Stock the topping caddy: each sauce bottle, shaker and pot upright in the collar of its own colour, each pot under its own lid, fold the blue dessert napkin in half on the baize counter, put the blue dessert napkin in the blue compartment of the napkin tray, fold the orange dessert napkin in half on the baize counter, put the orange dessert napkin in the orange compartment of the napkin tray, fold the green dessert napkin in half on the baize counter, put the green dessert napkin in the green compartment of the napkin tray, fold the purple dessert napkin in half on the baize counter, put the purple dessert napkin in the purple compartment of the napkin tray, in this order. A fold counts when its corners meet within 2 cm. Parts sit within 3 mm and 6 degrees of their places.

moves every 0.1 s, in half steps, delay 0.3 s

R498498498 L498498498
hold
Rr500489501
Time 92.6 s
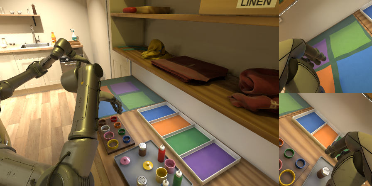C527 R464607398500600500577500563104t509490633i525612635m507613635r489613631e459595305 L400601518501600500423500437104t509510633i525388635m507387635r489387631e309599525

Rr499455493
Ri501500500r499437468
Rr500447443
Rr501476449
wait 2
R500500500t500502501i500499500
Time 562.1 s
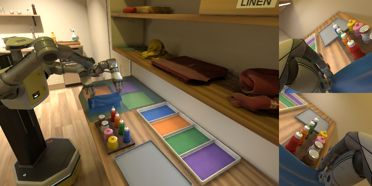C527 R417635490511598482550479416000t518547632i525561634m506558634r489547560e380545451 L461636514510598481451521584000t518453632i525439635m506443634r489453560e391628604

R492516506t500510496 L493514508500498500500t500490496
R491518509t500510496 L491516513t500490496
R489518513t500510496 L489514515t500490496
R487516517t500510496 L487512519502500500500t500490496
R485512519t500510496e504508524 L485510521t500490496
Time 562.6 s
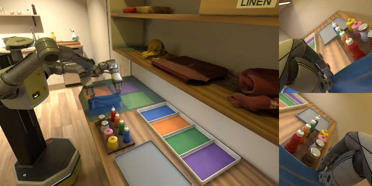C527 R417638492511598482550479416000t518547632i525561634m506558634r489547560e381547454 L460638516510598481450521584000t518453632i525439635m506443634r489453560e389630606

R485510519502500502500t500510496e502508524 L485508521502500502500t500490496
R485508521t500510496e503510520 L485508521t500490496
R485510521t500510496 L485508521t500490496
R485510521t500510496 L485510521502500500500t500490496
R485510523502500500500t500510496 L485510521t500490496
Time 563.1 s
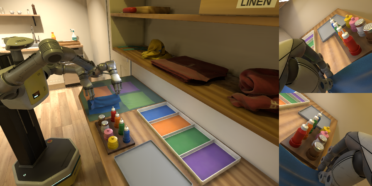C527 R414642497510598482550480416000t518547632i525561634m506558634r489547560e382549459 L457642522510598482450520584000t518453632i525439635m506444634r489453560e386632611

R487510523t500510496 L485510523502500502500t500490496
R487508521502500502500t500510496 L485508521t500490496
R485508521t500510496 L485508519t500490496
R485510521t500510496 L485508519502500500500t500490496
R487512521502500500500t500510496 L485508519t500490496
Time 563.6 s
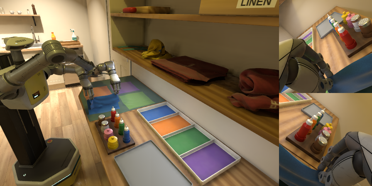C527 R410645503510598483550480415000t518547632i525561634m506558634r489547560e383552465 L453645528509598483450519584000t518453632i525439635m506444634r489453560e382634617

R487512521t500510496 L487510519502500502500t500490496
R487512519t500510496 L489514521t500490496
R487516519502500502500t500510496 L487514519502500502500t500490496
R487516519504500502500t500510496 L487514517t500490496
R487516517t500510496 L487516515502500502500t500490496
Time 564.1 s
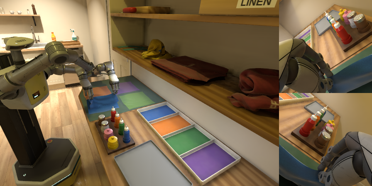C527 R407648509509598484550482415000t518547632i525561634m506558634r489547560e383555471 L450648533509598485450518585000t518453632i525439635m506444634r489453560e378635621

R487516517504500502500t500510496 L487516515504500502500t500490496
R489518515t500510496 L489516517t500490496
R489518515t500510496 L489518517502500502500t500490496
R489520515502500500500t500510496 L489518517502500502500t500490496
R489520515t500510496 L489518515t500490496
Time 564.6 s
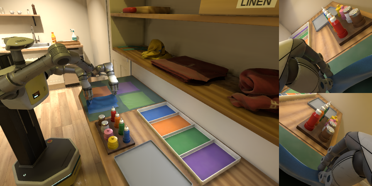C527 R404653514507599487550485415000t518547632i525561634m506558634r489547560e384558474 L447652538508599487449515585000t518453632i525439635m506444634r489453560e374637625

R487520513502500502500t500510496 L489520515502500500500t500490496
R487522513t500510496 L491520513t500490496
R489522513504500500500t500510496 L491520513502500502500t500490496
R491522513504498500500t500510496 L491522513t500490496
R493520510t500510496 L493520512504500502500t500490496
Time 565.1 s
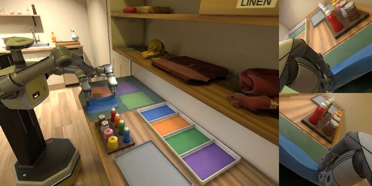C527 R402658518506599488550486414000t518547632i525561634m506558634r489547560e385563479 L445658543507599488449514585000t518453632i525439635m506444634r489453560e370639629

R493518508502500502500t500510496 L493516510t500490496
R494512504t500510496 L494512506t500490496
R496508502t500510496 L496510502t500490496
R496504500502500500500t500510496 L496504500t500490496
Rt500510496 Lt500490496
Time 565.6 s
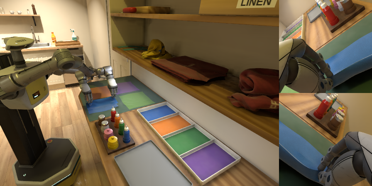C527 R400664522506599490550488414000t518547632i525561634m506558634r489547560e386567482 L443664547506599490449511585000t518453632i525439635m506444634r489453560e368641630

R498498498t500510496 Lt500490496
Rt500510496 Lt500490496
Rt500510496 Lt500490496
R498500498t500510496 L500500498502500502500t500490496
R498502498t500510496 L500502496t500490496
R496506498502500502500t500510496 L500506494504500502500t500490496
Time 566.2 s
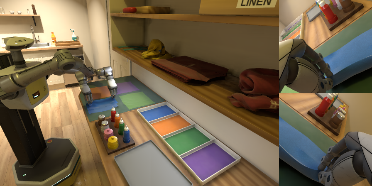C527 R400665522506599490550489414000t518547632i525561634m506558634r489547560e386567482 L443665547505599490449511585000t518453632i525439635m506444634r489453560e367641631

R496508496504500502500t500510496 L498508494504500502500t500490496
R496508496504500502500t500510496 L498510494504502502500t500490496
R496508496504500504500t500510496 L499512492504502502500t500490496
R496508496t500510496 L499510492506500504500t500490496
R496508494504500502500t500510496 L499508490t500490496
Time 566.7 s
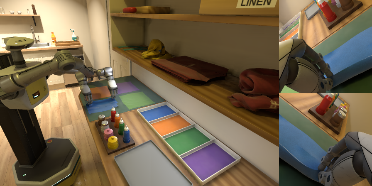C527 R400667522505600492550491414000t518547632i525561634m506558634r489547560e387568481 L443666546504600493449508586000t518453632i525439635m506444634r489453560e369641629

R497508492504500502500t500510496 L499508488504500502500t500490496
R497508492504500502500t500510496 L501508488504500502500t500490496
R499506490504500502500t500510496 L501506486t500490496
R499506488t500510496 L501504486502500502500t500490496
R499504488502500502500t500510496 L501504486504500502500t500490496
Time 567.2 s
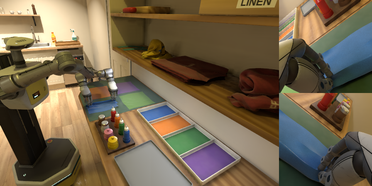C527 R399669521502600495551495414000t518547632i525561634m506558634r489547560e388570478 L444670544501600497449504586000t518453632i525439635m506444634r489453560e371641626

R499504490502500502500t500510496 L501504486t500490496
R499502488502500502500t500510496 L501502484t500490496
R499502486502500502500t500510496 L501500484502500500500t500490496
R501502486t500510496 L501500486t500490496
R499502488502500500500t500510496 L501500488t500490496
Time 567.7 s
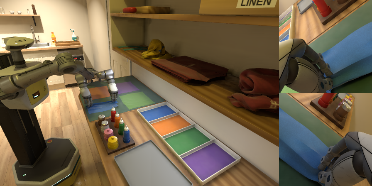C527 R399671519501600498551498414000t518547632i525561634m506558634r489547560e389570475 L444671541500600499449501586000t518453632i525439635m506444634r489453560e374642623

R497500490t500510496e500496496 L499500490t500490496
R498498494t500510496 L499498492t500490496
Rt500510496 Lt500490496
Rt500510496 Lt500490496
Rt500510496 Lt500490496
